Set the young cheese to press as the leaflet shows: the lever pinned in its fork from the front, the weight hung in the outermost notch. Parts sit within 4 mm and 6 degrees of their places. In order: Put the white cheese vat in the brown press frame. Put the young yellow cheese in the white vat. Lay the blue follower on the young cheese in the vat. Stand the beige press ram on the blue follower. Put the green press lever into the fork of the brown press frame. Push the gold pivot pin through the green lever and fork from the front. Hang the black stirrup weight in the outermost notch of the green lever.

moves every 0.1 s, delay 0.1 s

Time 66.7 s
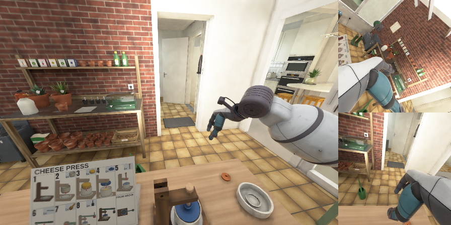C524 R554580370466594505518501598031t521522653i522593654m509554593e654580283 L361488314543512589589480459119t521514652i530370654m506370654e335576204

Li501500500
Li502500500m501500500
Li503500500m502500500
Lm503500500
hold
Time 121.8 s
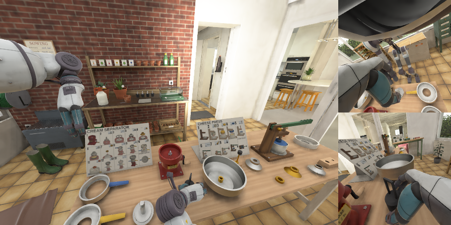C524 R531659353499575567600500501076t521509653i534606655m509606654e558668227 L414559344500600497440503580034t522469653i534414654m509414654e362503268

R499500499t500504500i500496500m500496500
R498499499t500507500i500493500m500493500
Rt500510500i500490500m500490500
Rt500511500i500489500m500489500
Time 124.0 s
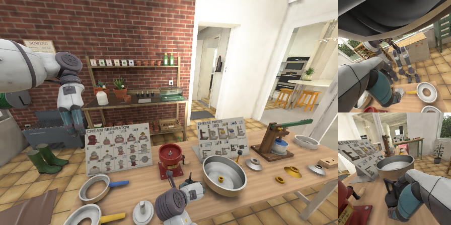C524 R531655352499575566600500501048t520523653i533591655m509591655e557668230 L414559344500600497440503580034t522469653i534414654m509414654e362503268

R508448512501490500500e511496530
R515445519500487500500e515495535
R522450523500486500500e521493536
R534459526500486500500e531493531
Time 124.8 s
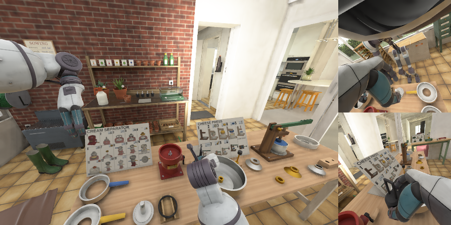C524 R551625368478575563595500533048t520523653i533591655m509591655e579663249 L414559344501600497440503580034t522469653i534414654m509414654e361503268

R561491507501492500500e549491487
R561493503501492500500e548490482
R562493500501493500500e546489479
R562493496501493500500t506531493e545488476
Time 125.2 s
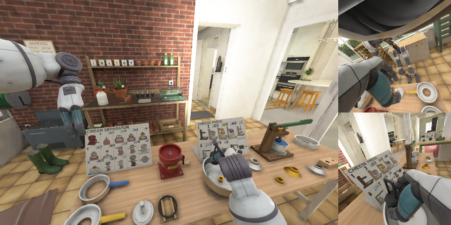C524 R575623371470574560590500544048t520523653i533591655m509591655e598659243 L414559344501600497440503580034t522469653i534414654m509414654e361503268

R562492493501493500500e543486474
R561491490500493500500e540485473
R561491488500494500500e537484473
R559490487501494500500e534484473
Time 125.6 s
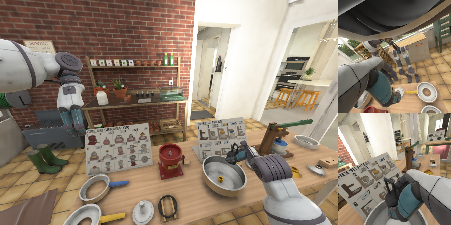C524 R598621369464574556585500553048t521523653i533591655m509591655e614652233 L414559344501600497440503580034t522469653i534414654m509414654e361503268

R556490486501494499500
R546490487501495499500
R534491490500496500500
R517494494
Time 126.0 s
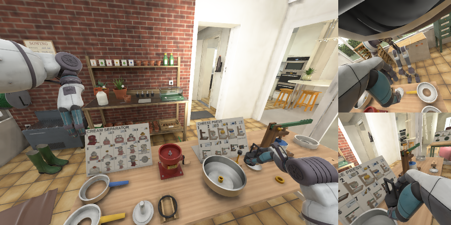C524 R619618364460574554580499560048t521523653i533591655m509591655e623647225 L414559344500600497440503580034t522469653i534414654m509414654e361503268

R506495498
hold
hold
hold
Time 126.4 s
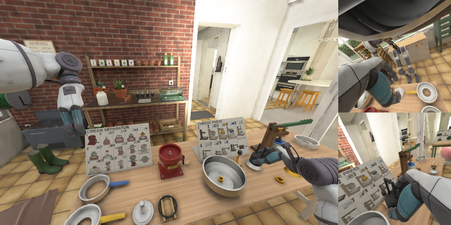C524 R622617363459574553579500561048t521523653i533591655m509591655e625646224 L414559344500600497440503580034t522469653i534414654m509414654e361503268

hold
hold
R500497498
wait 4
B500498500
B500496500
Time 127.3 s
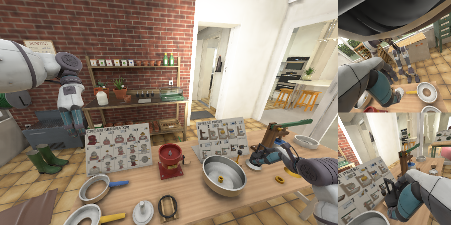C524 R622617363459574553579500561048t521523653i533591655m509591655e624647224 L414559344500600497440503580034t522469653i534414654m509414654e362503268

B501494500
B501492500
B501490501
B501488501
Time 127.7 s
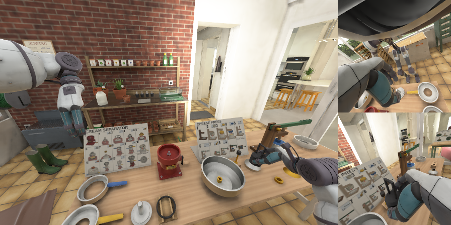C524 R622617363459574553579500561048t521523653i533591655m509591655e624647224 L414559344500600497440503580034t522469653i534414654m509414654e362503268

B501486501
B501484500
B501483500
B502481501
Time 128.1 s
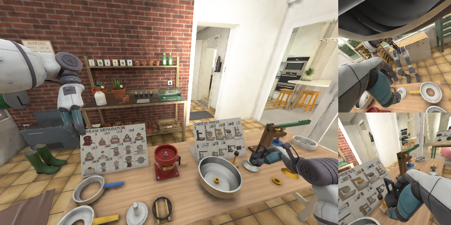C524 R622617363459574553579500561048t521523653i533591655m509591655e624647224 L414559344500600497440503580034t522469653i534414654m509414654e361503268

B502479501
B502476501
R500498499 B502475501
B502473501
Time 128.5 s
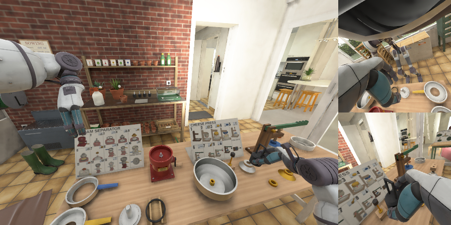C524 R622617363459574553579500561048t521523653i533591655m509591655e625647224 L414559344501600497440503580034t522469653i534414654m509414654e362503268

B502472501
B503470501
B503469501
B503467501
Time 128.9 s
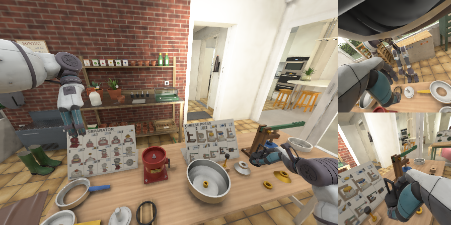C524 R622617363459574553579500561048t521523653i533591655m509591655e624647224 L414559344500600497440503580034t522469653i534414654m509414654e362503268

B503466501
B503464502
B503463502
B503462502
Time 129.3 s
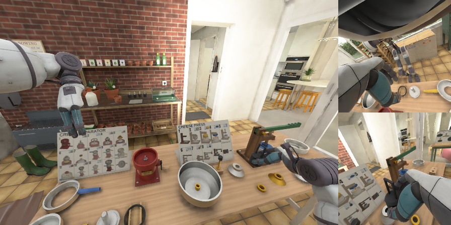C524 R622617363459574553579500561048t521523653i533591655m509591655e624647224 L414559344500600497440503580034t522469653i534414654m509414654e361503268

B503462501
B503461501
B504459501
B504458502
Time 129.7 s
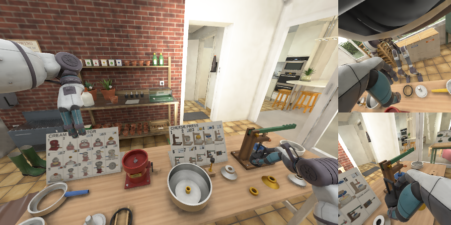C524 R622617363459574553579500561048t521523653i533591655m509591655e624647224 L414559344500600497440503580034t522469653i534414654m509414654e362503268

B504458502
B503457502
B504457502
B504456502
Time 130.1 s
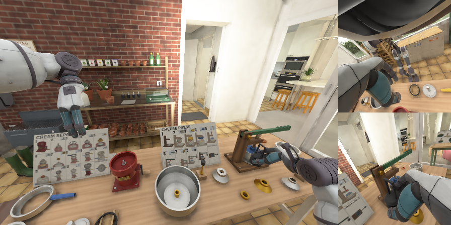C524 R622617363459574553579500561048t521523653i533591655m509591655e624647224 L414559344500600497440503580034t522469653i534414654m509414654e361503268

B504456501
B503456501
B504456502
B504456502
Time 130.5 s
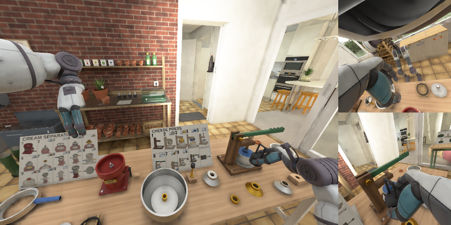C524 R622617363459574553579500561048t521523653i533591655m509591655e624647224 L414559344500600497440503580034t522469653i534414654m509414654e361503268

B504456502
B503456502
B504456502
B504456501
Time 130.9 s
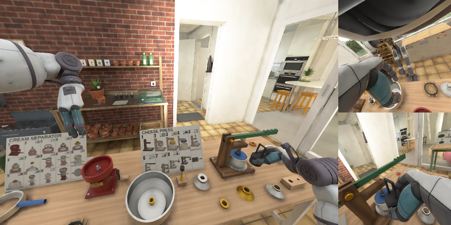C524 R622617363459574553579500561048t521523653i533591655m509591655e624647224 L414559344500600497440503580034t522469653i534414654m509414654e361503268

B504457501
B503458502
B503458502
B503459502
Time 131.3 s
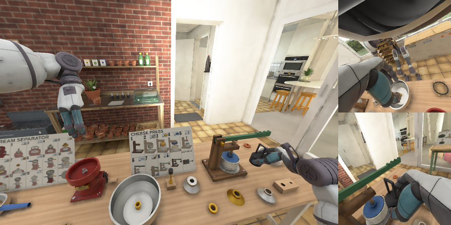C524 R622617363459574553579500561048t521523653i533591655m509591655e624647224 L414559344500600497440503580034t522469653i534414654m509414654e361503268

B504460501
B504461501
B503461501
B503462502
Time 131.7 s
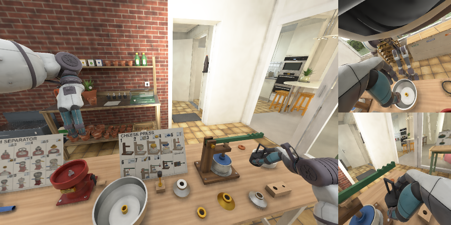C524 R622617363459574553579500561048t521523653i533591655m509591655e624647224 L414559344500600497440503580034t522469653i534414654m509414654e361503268

B503464502
B503466502
B503467501
B503468501
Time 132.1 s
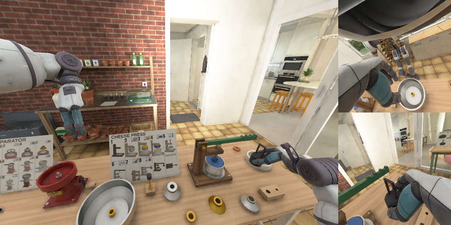C524 R622617363459574553579500561048t521523653i533591655m509591655e624647224 L414559344500600497440503580034t522469653i534414654m509414654e361503268

B503469501
B502471501
B502472501
B502474501
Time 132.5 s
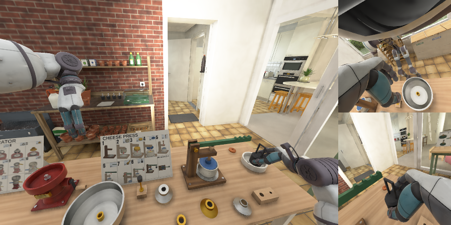C524 R622617363459574553579500561048t521523653i533591655m509591655e624647224 L414559344500600497440503580034t522469653i534414654m509414654e361503268

B502476501
B502478501
B502479501
B502481501
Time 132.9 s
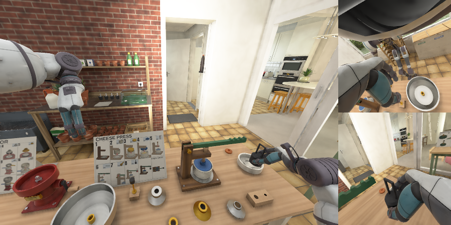C524 R622617363459574553579500561048t521523653i533591655m509591655e624647224 L414559344500600497440503580034t522469653i534414654m509414654e361503268

B501483500
B501485500
B501487501
B501489501
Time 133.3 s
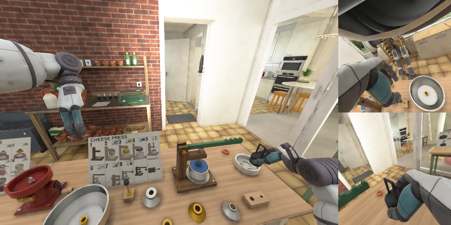C524 R622617363459574553579500561048t521523653i533591655m509591655e624647224 L414559344500600497440503580034t522469653i534414654m509414654e361503268

B501491500
B501493500
B500496500
B500498500
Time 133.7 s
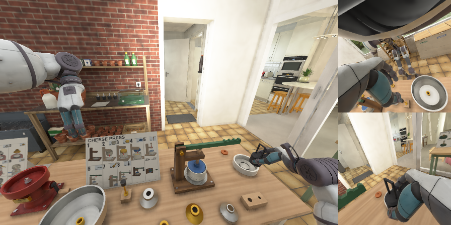C524 R622617363459574553579500561048t521523653i533591655m509591655e624647224 L414559344500600497440503580034t522469653i534414654m509414654e361503268

hold
hold
hold
hold
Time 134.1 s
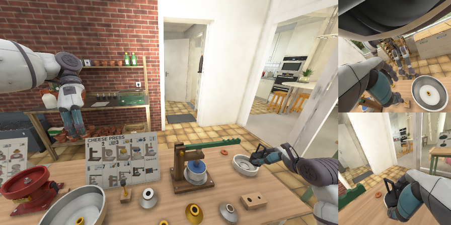C524 R622617363459574553579500561048t521523653i533591655m509591655e624647224 L414559344500600497440503580034t522469653i534414654m509414654e362503268

hold
hold
hold
R502497512
R504497527
